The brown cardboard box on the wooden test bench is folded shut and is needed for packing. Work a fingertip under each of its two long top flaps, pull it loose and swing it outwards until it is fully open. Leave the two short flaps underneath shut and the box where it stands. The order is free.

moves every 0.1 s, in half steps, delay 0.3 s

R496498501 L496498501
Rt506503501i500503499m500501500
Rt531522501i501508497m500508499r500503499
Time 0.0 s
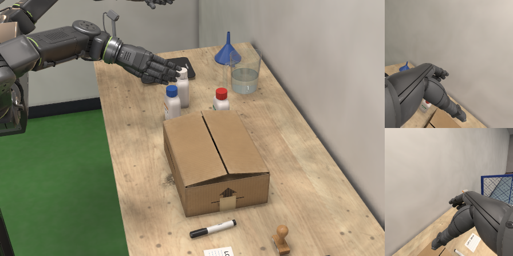C536 R480652535572556541558483421081t513490603i518589604m503589605r489590602l476588586e397620472 L474645613579535450449495414081t513510603i518411604m503411605r489410602l476412586e395646680

Rt549548489i503521488m500519496r499511496l498504498
Rt543570472i504527481m500530487r497524487l495508494
Rt510575460i504523481m500529483r496526483l492513488
Rt489554469i502514486m500516489l492512488
Rt483528483i501503497m500508493l495506493
Rt490509495i501501498m501502498r500502498
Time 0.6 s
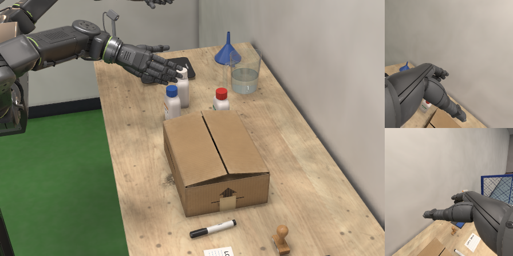C536 R480652535572556541558483421065t562531595i520608594m503609601r488602598l475590584e397620472 L474645613579535450449495414081t513510603i518411604m503411605r489410602l476412586e395646680

Rt493499504i501493507m501477514r500490508l499499501
Rt492491511i502485513m501429512r503449517l502479510
Rt486486513i502479514m501411478r505417493l509445503
Rt482485511i502486509m500434453r506426458l513435476
Rt486490505i500491505r503462449l510457459
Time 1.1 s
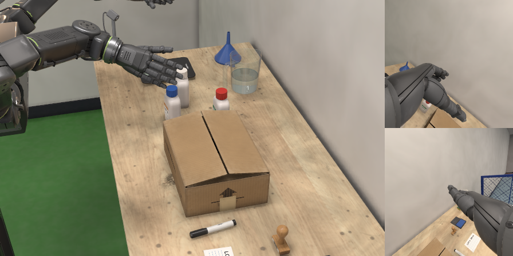C536 R480652535572556541558483421023t549584565i523616586m504622592r486618586l468598578e397620472 L474645613579535450449495414081t513510603i518411604m503411605r489410602l476412586e395646680

Rt491494502i500494502m500497481l506485468
Rt497498499i499496501m500500494
Rt499498501m500501495l501501495
R500498500t500498500i500499500
R503494497504498499500l501500498
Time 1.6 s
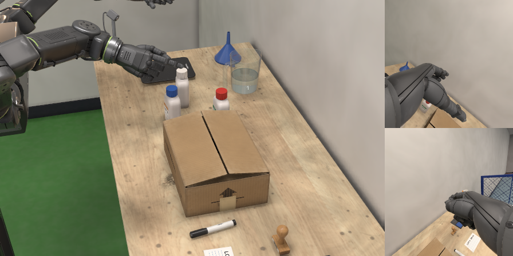C536 R480652535572556541558483421000t529567579i524595601m504533558r492531552l481531551e397620472 L474645613579535450449495414081t513510603i518411604m503411605r489410602l476412586e395646680

R513486493512496497500l500500499e498508490
R522476489521494493500e491514479
R535466482531490491500e488522474
R543454472540486487500e486532464
R550442460549482483500e483542455
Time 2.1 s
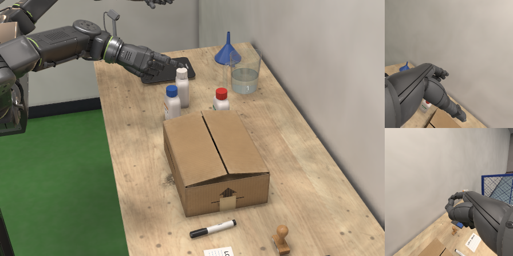C536 R481652534572556542559484421000t527565579i524592602m504534553r492531550l482531546e397621471 L474645614579535450449495414081t513510603i518411604m503411605r489410602l476412586e395646680

R555434446555478479500e482552449
R558430431558472475500e484564446
R557428415561468470500e485574444
R549432401562464467500e489586443
R541444390562460465500e496596446
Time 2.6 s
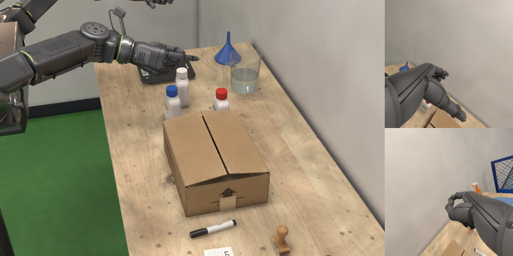C536 R490642529570535562566500425000t527565579i524592602m504534553r492531550l482531546e394627464 L474644613579535450449495414081t513510603i518411604m503411605r489410602l476412586e395646680

R529464383559456462500e503608448
R516490383555452461500
R506522390549446462500
R497560404541442464500e537630473
R496604419531440466500e548634485
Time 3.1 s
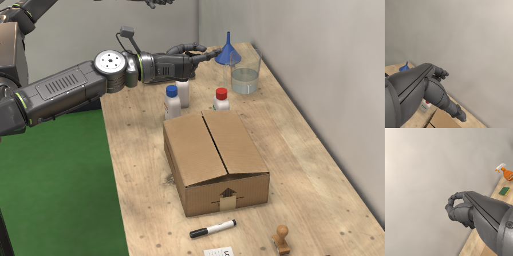C536 R500628511554490584584512447000t527565579i524592602m504534553r492531550l482531546e391643453 L474645613579535450448495414081t513510603i518411604m503411605r489410602l476412586e395646680

R501660440515444466500
R518716469494458464500e582642516
R539758501473480463500e590632535
R556776537454502461500e597618550
R561776568437514457500e596598562
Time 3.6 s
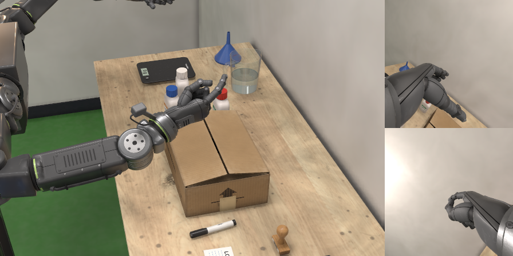C536 R500640491513458590599500485000t527565579i524592602m504534553r492531550l482531546e398668448 L474644613579535450448495414081t513510603i518411604m503411605r489410602l476412586e395646680

R555762588424518454500e596578568
R544738595415514452500e593560573
R532708595412508448500e584544573
R524678587414500446500e577532575
R516646578418494445500e569522570
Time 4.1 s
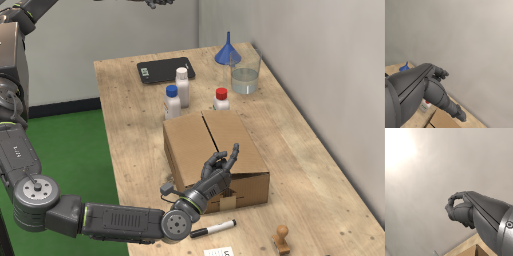C536 R510694497503485599595470493000t527565579i524592602m504534553r492531550l482531546e416690457 L475645613579535450449495414081t513510603i518411604m503411605r489410602l476412586e395646680

R513618567424490448500e560512564
R511590555433486450500e553506560
R510566543443486456500e545502551
R507546531455486463500e535500543
R505530521465490471500e528498531
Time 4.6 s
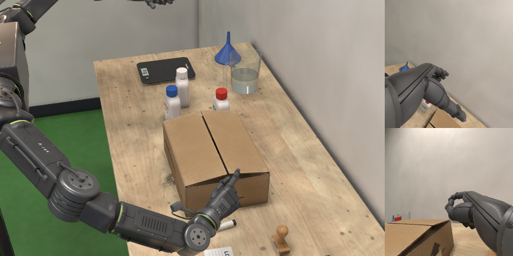C536 R516732514508538592577439518000t527565579i524592602m504534553r492531550l482531546e430697472 L474644613579535450449495414081t513510603i518411604m503411605r489410602l476412586e395646680

R503518514477492481500
hold
hold
hold
hold
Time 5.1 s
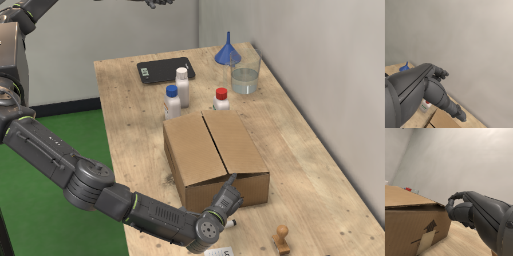C536 R518743519514561578558431544000t527565579i524592602m504534553r492531550l482531546e437697479 L474645613579535450449495414081t513510603i518411604m503411605r489410602l476412586e395646680

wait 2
R495494503
R493494504
hold
R494496501
hold
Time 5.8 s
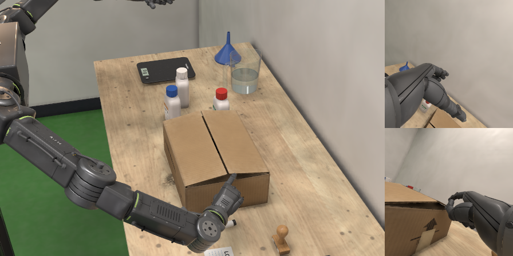C536 R518744520514563577556431546000t527565579i524592602m504534553r492531550l482531546e437697480 L474645613579535450449495414081t513510603i518411604m503411605r489410602l476412586e395646680

hold
R497526513500502500500
R498550525e513532540
R494552538e515528540
R491536543e512512526
R489516541e506498509
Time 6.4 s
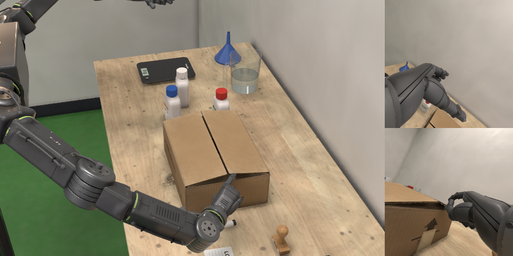C536 R518745520514563577556431546000t527565579i524592602m504534553r492531550l482531546e437697479 L474644613579535450449495414081t513510603i518411604m503411605r489410602l476412586e395646680

R487506534
R491494523
R495482513
R500466508
R505452505500502500500
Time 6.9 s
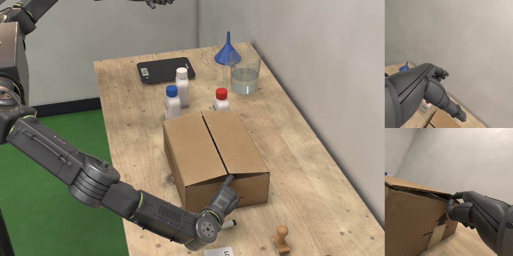C536 R517751528515563576557431545000t527565579i524592602m504534553r492531550l482531546e438699483 L474645613579535450449495414081t513510603i518411604m503411605r489410602l476412586e395646680

R512434508499510504500i500499501
R517418511497520507500
R529408518496528511500i500501500
R542406523495534513500
R562414529495536515500
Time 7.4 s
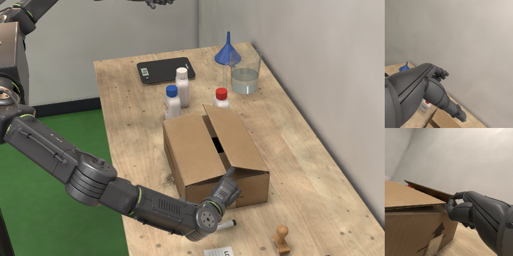C536 R518744529516563576559432544000t527565579i524591602m504534553r492531550l482531546e438694479 L475645613579535450449495414081t513510603i518411604m503411605r489410602l476412586e395646680

R577424534495538515500 L498500502
R591444539497540515500
R598464543497540515500
R600488543497542515500
R598506543497540515500
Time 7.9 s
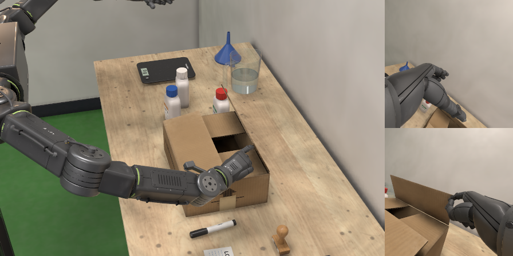C536 R530727534526568569574440531000t527565579i524592602m504534553r492531550l482531546e437683475 L474644613579535450449495414081t513510603i518411604m503411605r489410602l476412586e395646680

R587524540497538513500
R574536536498536511500
R558540530498532509500
R543540525500526508500
R529534518499520506500
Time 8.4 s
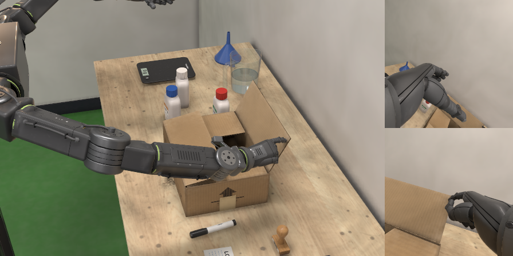C536 R550727542536572559586449510000t527565579i524592602m504534553r492531550l482531546e447682491 L475645613579535450449495414081t513510603i518411604m503411605r489410602l476412586e395646680

R515526513498514502500
R506514509
R501506504
R496502501500502500500
hold
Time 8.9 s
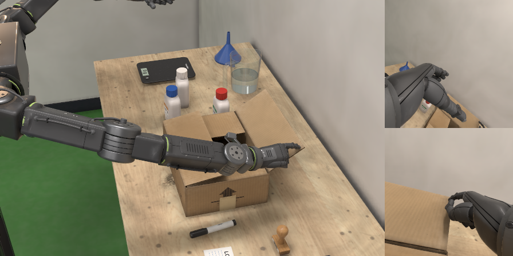C536 R558734546541574553589454497000t527565579i524592602m504534553r492531550l482531546e451688507 L475645614579535450449495414081t513510603i518411604m503411605r489410602l476412586e395646680

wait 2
R494498501
R493496497
R484490483501492496500
R469480462500484492500
R445476437501472485500
R422476419501464479500
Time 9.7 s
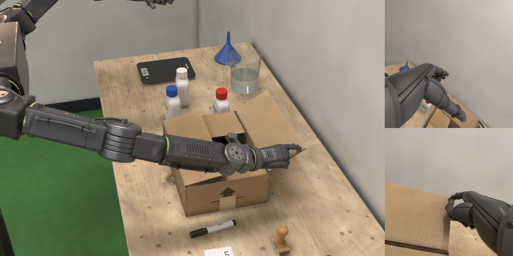C536 R558735546541574553589454496000t527565579i524592602m504534553r492531550l482531546e451689509 L474645613579535450449495414081t513510603i518411604m503411605r489410602l476412586e395646680

R406484413503458477500
R396494415502454475500
R392504422502452475500
R390514431502452475500
R390522439501452477500
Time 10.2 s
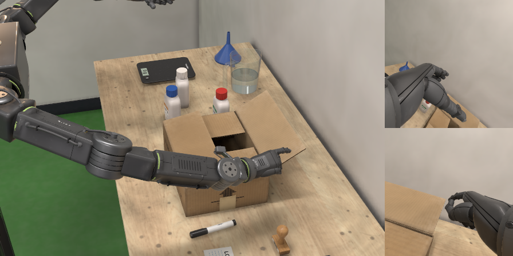C536 R549731535539570560583445511000t527565579i524592602m504534553r492531550l482531546e446687490 L474645613579535450448495414081t513510603i518411604m503411605r489410602l476412586e395646680

R390530449501454477500
R397536464501456477500
R409538478501460479500
R430536489503468485500
R449528499502476489500
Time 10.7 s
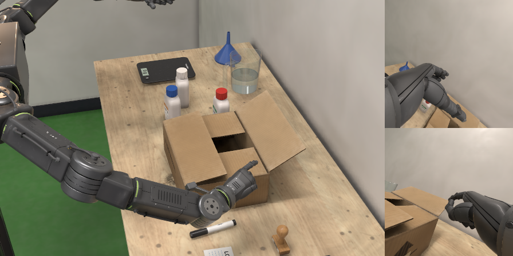C536 R528734521530564571565432534000t527565579i524592602m504534553r492531550l482531546e436689475 L475645613579535450448495414081t513510603i518411604m503411605r489410602l476412586e395646680

R468518503501484494500
R482510504
hold
hold
hold
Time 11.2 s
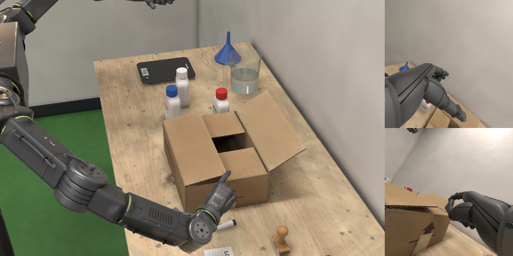C536 R515740518522560577549425545000t527565579i524592602m504534553r492531550l482531546e433693473 L475645613579535450449495414081t513510603i518411604m503411605r489410602l476412586e395646680

hold
R491536516
R489570531
R485574542500498500500
R486550546
R487522542
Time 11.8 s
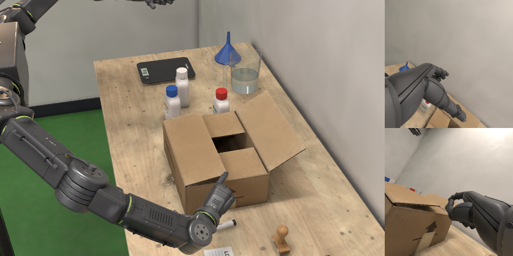C536 R514742518521560577548425546000t527565579i524592602m504534553r492531550l482531546e434694474 L474645613579535450449495414081t513510603i518411604m503411605r489410602l476412586e395646680

R488506536
R489494523
R491482512
R493466504
R488450501
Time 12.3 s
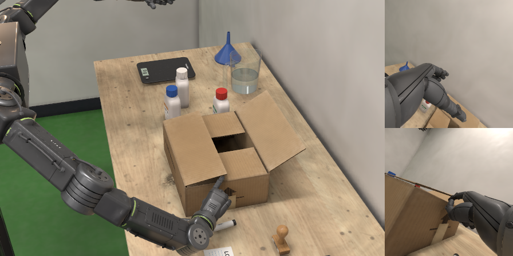C536 R512752526520560577548425546000t527565579i524592602m504534553r492531550l482531546e435700479 L475645613579535450449495414081t513510603i518411604m503411605r489410602l476412586e395646680

R477434499503504505500
R463420498507508511500e461440437
R441412495510510516500
R422410491511512520500
R401418488513512522500
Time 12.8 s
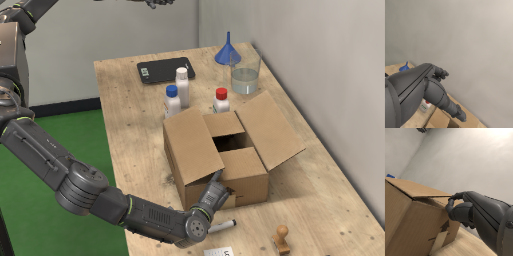C536 R510746528520560577548425546000t527565579i524592602m504534553r492531550l482531546e433695473 L475645613579535450449495414081t513510603i518411604m503411605r489410602l476412586e395646680

R386428485513512522500i501500500
R375448481514512524500
R368468481514512524500
R368492481514512524500
R373510482512510524500
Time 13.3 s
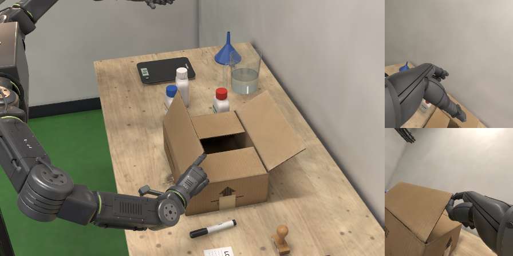C536 R495730525520558579562430536000t527565579i524592602m504534553r492531550l482531546e416683456 L475645613579535450448495414081t513510603i518411604m503411605r489410602l476412586e395646680

R385528483511510522500
R400540486511508520500
R422544489510508518500
R441544493507506515500i499500500
R458536495505504511500
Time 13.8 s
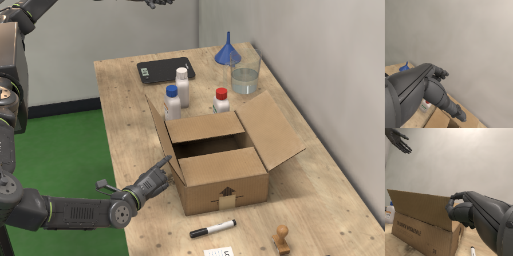C536 R470727521518554582575438524000t527565579i525592602m504534553r492531550l482531546e395678447 L474645613579535450448495414081t513510603i518411604m503411605r489410602l476412586e395646680

R471526498502502508500
R484514500
R490506500500500502500
hold
hold
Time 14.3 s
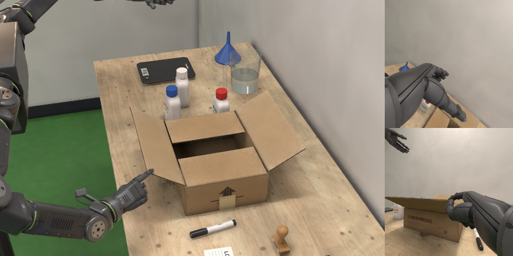C536 R458735519517551584582445517000t527565579i524592602m504534553r492531550l482531546e390677446 L475645613579535450449495414081t513510603i518411604m503411605r489410602l476412586e395646680

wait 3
R498500502
hold
hold
R498500502
hold
hold
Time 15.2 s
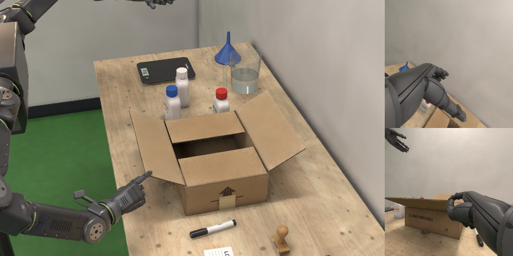C536 R458736519516551584582446517000t527565579i524592602m504534553r492531550l482531546e391677446 L474645613579535450449495414081t513510603i518411604m503411605r489410602l476412586e395646680

hold
R509480496497498497500
R522460489496496493500e484496500
R543436474493494487500e483492496
R559422460492492483500e485492497
R572418447492492481500e498494500
R580420437492492481500
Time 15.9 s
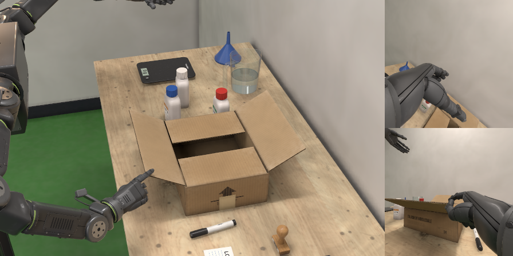C536 R460733518516552584581444519000t527565579i524592602m504534553r492531550l482531546e390676446 L475645613579535450449495414081t513510603i518411604m503411605r489410602l476412586e395646680

R579428433492492481500
R572438436492492483500
R559452445493494485500
R544464459495496489500
R527478475496498493500
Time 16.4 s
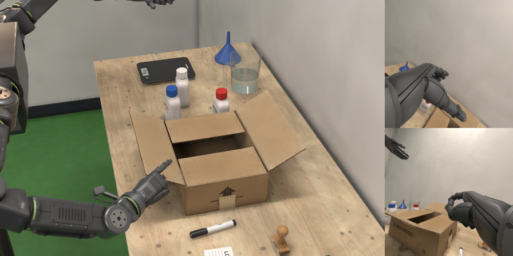C536 R475718507517555582572436527000t527565579i524592602m504534553r492531550l482531546e389675446 L475645613579535450449495414081t513510603i518411604m503411605r489410602l476412586e395646680

R512488489
hold
hold
hold
hold
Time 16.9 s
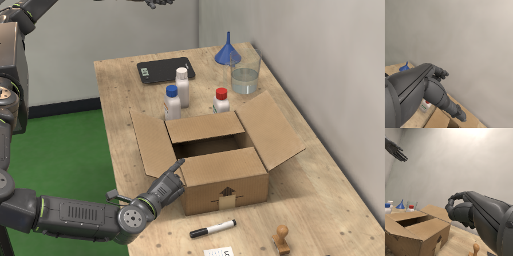C536 R483713500518556581567433531000t527565579i524592602m504534553r492531550l482531546e394676447 L475645613579535450449495414081t513510603i518411604m503411605r489410602l476412586e395646680

hold
hold
hold
hold
hold
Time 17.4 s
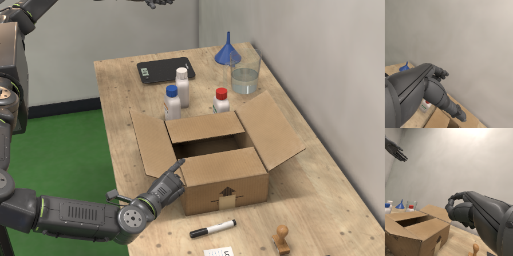C536 R483713500519556581567433531000t527565579i524592602m504534553r492531550l482531546e394676447 L475645613579535450449495414081t513510603i518411604m503411605r489410602l476412586e395646680

hold
hold
hold
hold
hold
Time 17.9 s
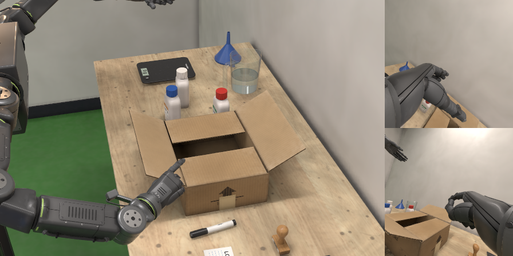C536 R483713500519556581567433531000t527565579i524592602m504534553r492531550l482531546e394676447 L475645613579535450449495414081t513510603i518411604m503411605r489410602l476412586e395646680

done
